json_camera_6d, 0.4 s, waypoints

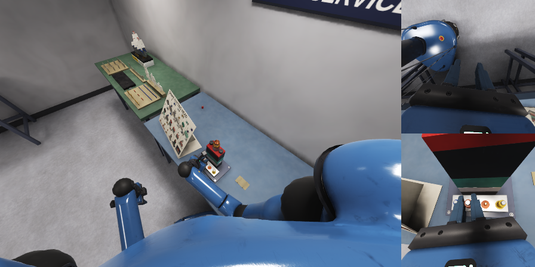R 25 167 840, 44 -2 90, 78 51 -37, 16. L -312 353 728, 1 59 81, -37 -75 55, 36. Base. Camera 1646, 0 -60 -80
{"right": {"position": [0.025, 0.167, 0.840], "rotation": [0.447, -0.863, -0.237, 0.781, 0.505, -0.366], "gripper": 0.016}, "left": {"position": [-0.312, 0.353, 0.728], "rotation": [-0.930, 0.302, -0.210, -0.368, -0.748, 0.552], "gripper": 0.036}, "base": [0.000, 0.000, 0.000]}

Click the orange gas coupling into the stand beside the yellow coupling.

{"right": {"position": [0.026, 0.170, 0.845], "rotation": [0.444, -0.864, -0.238, 0.779, 0.504, -0.374], "gripper": 0.001}, "left": {"position": [-0.312, 0.353, 0.728], "rotation": [-0.930, 0.302, -0.210, -0.368, -0.748, 0.552], "gripper": 0.036}, "base": [0.000, 0.000, 0.000]}
